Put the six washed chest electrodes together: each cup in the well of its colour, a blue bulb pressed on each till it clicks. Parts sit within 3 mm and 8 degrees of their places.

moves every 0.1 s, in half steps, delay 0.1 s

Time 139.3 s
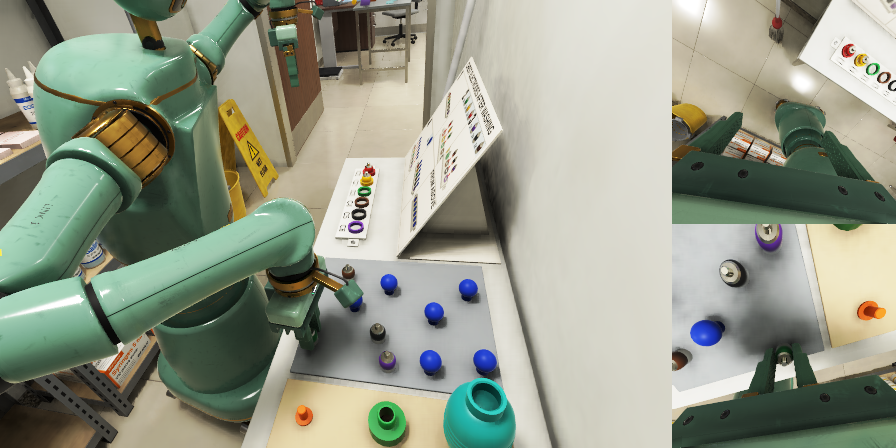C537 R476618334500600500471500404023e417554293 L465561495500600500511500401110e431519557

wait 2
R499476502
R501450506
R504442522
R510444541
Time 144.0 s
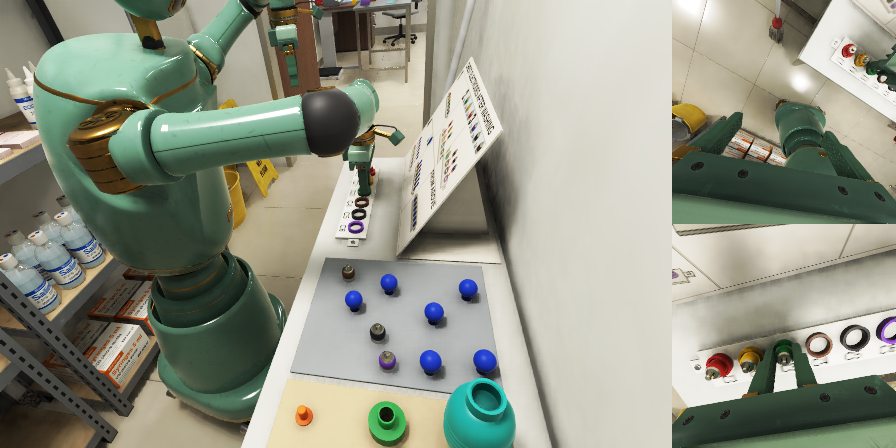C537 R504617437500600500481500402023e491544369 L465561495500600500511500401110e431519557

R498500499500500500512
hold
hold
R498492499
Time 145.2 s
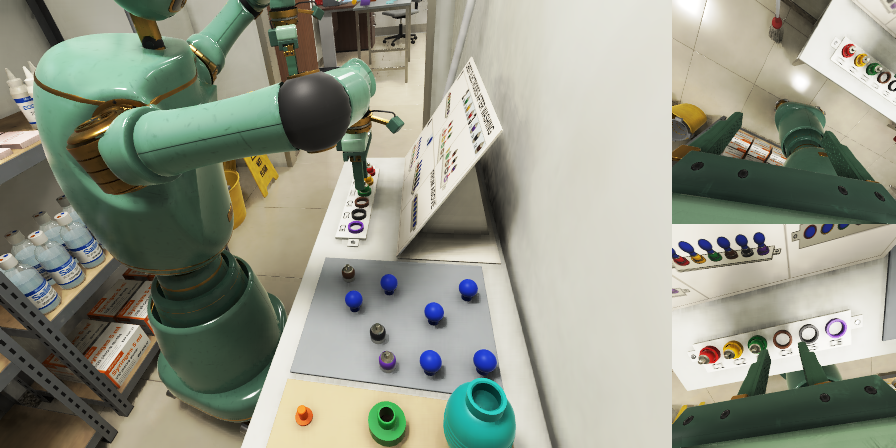C537 R502604422500600500481500402039e489535355 L465561495500600500511500401110e431519557

R482500398
R482500398
R482498398
R482498398
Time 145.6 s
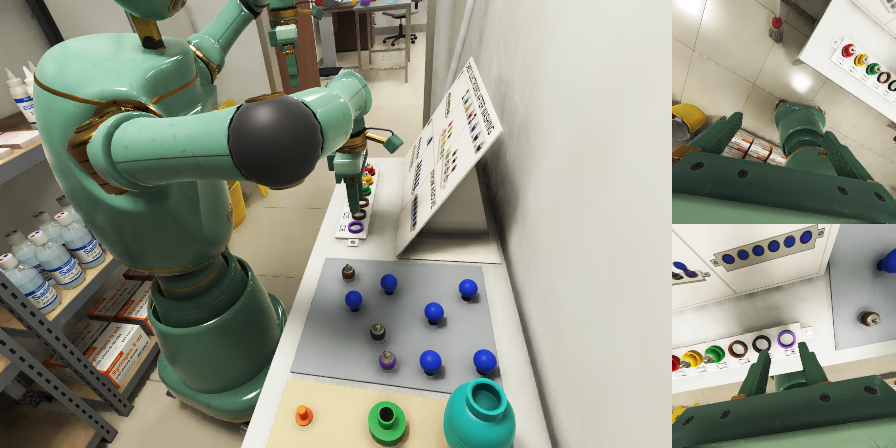C537 R498603400501600501481501402039e481534334 L465561495500600500511500401110e431519557

R483498397
R483500400
R485504408
R487510419
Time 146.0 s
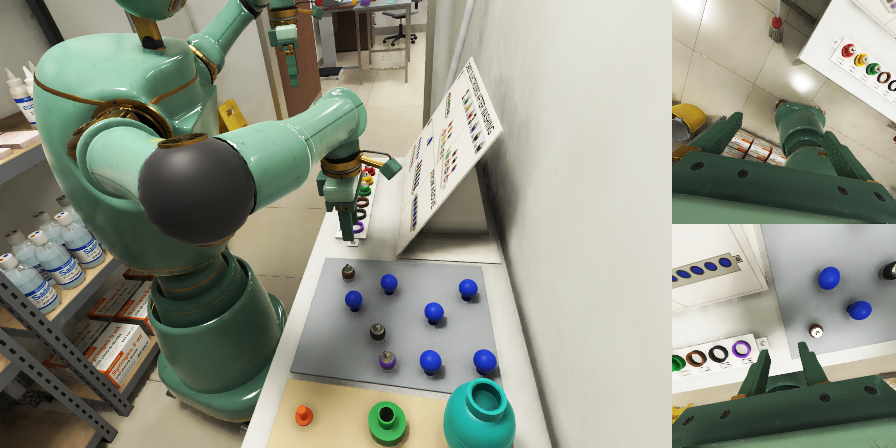C537 R494603378501600501481501402039e466535315 L465561495500600500511500401110e431519557

R489518440
R494520461
R497512480
hold
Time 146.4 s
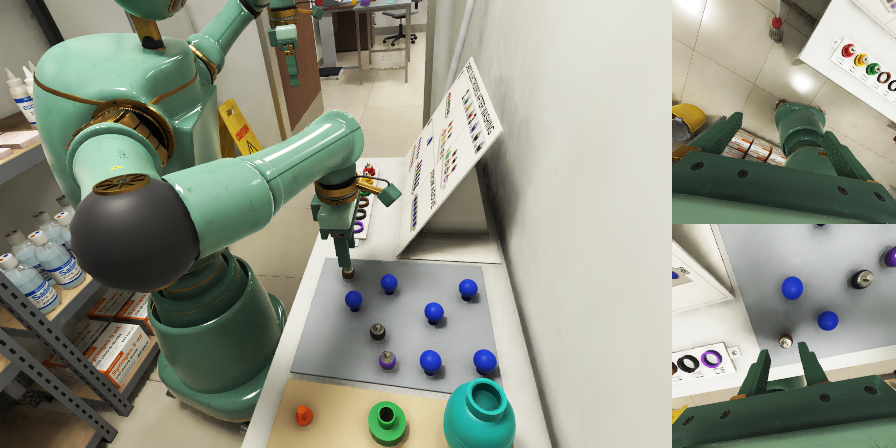C537 R492607367500600500481500402039e456538306 L465561495500600500511500401110e431519557

hold
R499504502
R500520500
R500534500
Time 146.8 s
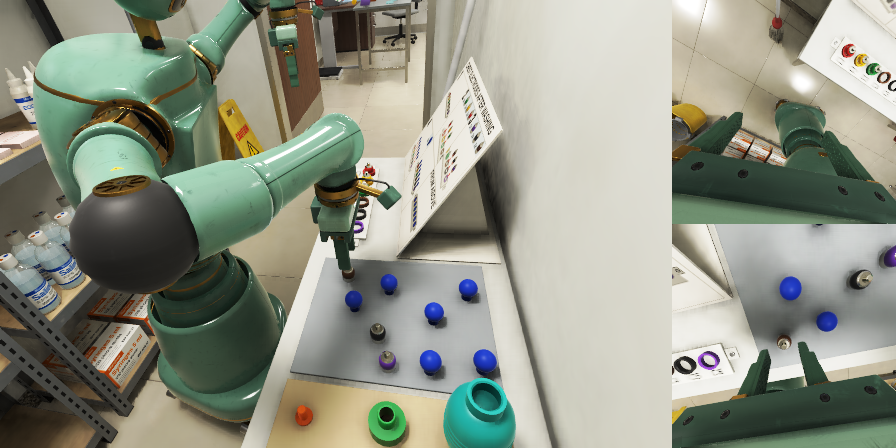C537 R492608367500600500481500402039e456539306 L465561495500600500511500401110e431519557

R500542500
R499540502
R499528502500500500500
R498516499
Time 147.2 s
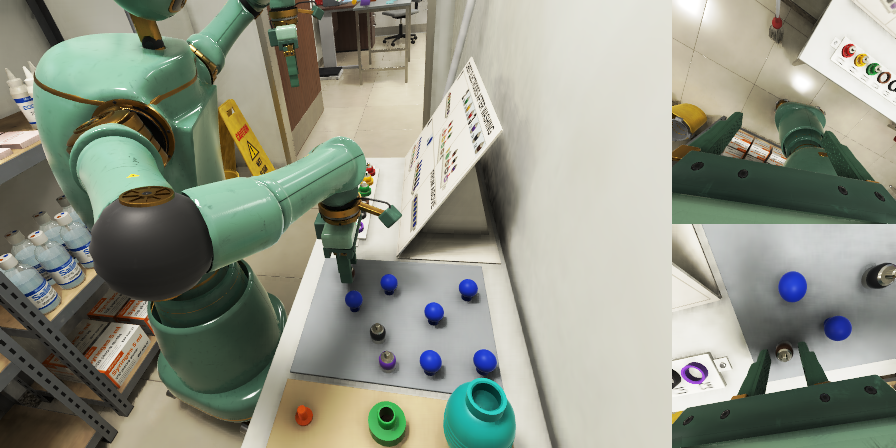C537 R492617367500600500481500402039e457542306 L465561495500600500511501401110e431519557

R498506499
hold
hold
R500500500500500500475
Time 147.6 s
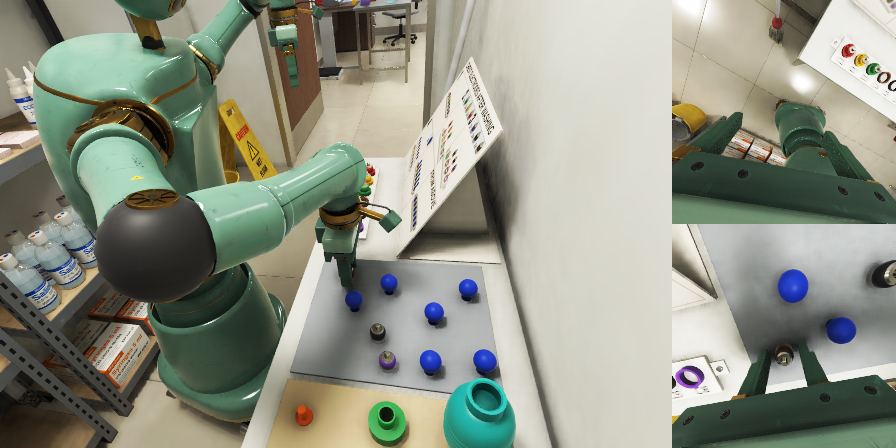C537 R492618367500600500481500402039e458543307 L465561495500600500511500401110e431519557

hold
hold
hold
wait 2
R499474502
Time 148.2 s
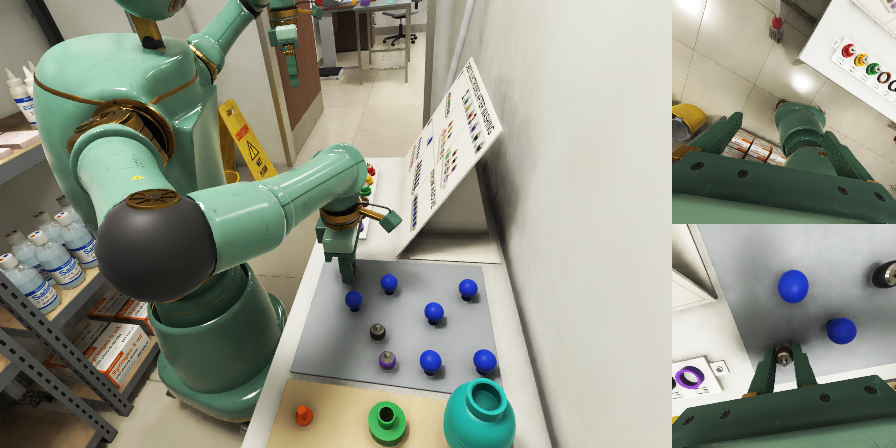C537 R492618367500600500481500402023e458543307 L465561495500600500511500401110e431519557

R500450507
R501440523
R504444542
R509460566
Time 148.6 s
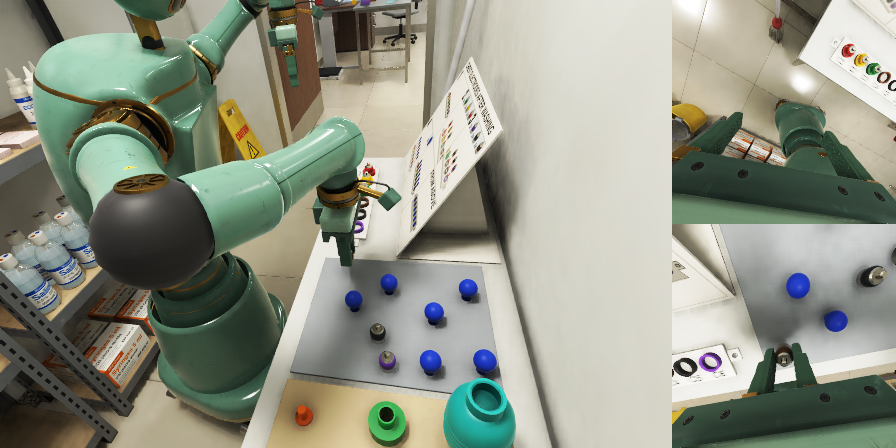C537 R493608370500600500481500402023e458539307 L465561495500600501511501401110e431519557

R513478585
R515492599
R516498605
R515500607e562492591
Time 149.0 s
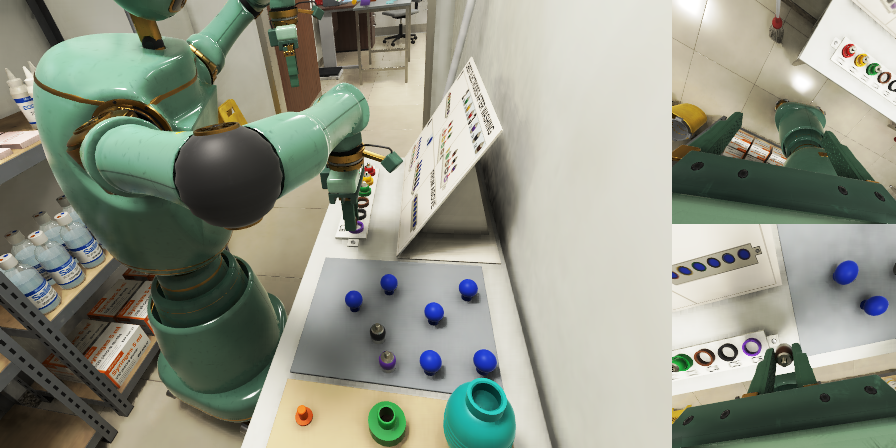C537 R496604390499600499481499402023e472535320 L465561495500600501511501401110e431519557

R515500607
R515500607
R515504602
R513518588
